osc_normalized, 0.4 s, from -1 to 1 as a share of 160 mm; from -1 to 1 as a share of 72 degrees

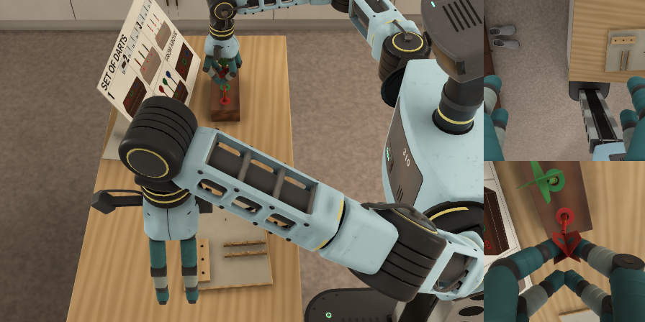R 453 -469 157, 3 5 -100, -96 27 -1, 2, tips 18 -7 130, 19 11 132, -19 5 130, -19 -6 130. L 501 268 526, 0 0 -100, 0 -100 0, 112, tips 19 66 131, 19 -66 131, -19 -66 131, -19 66 131. Base. Camera 423 666 1194, -1 -63 -78, -100 3 -1

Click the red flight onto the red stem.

[-0.002, 0.000, -0.031, 0.000, 0.000, 0.000, 1.00, 0.000, 0.000, 0.000, 0.000, -0.006, 0.000, 0.000, 0.000, 0.000, 0.000, 0.000, 0.000, -0.001, 0.002, 0.000, 0.000, 0.000, 0.000, -1.00, 0.000, 0.000, 0.000, 0.000, 0.000, 0.000, 0.000, 0.000, 0.000, 0.000, 0.000, 0.000, 0.000, 0.000, 0.000]
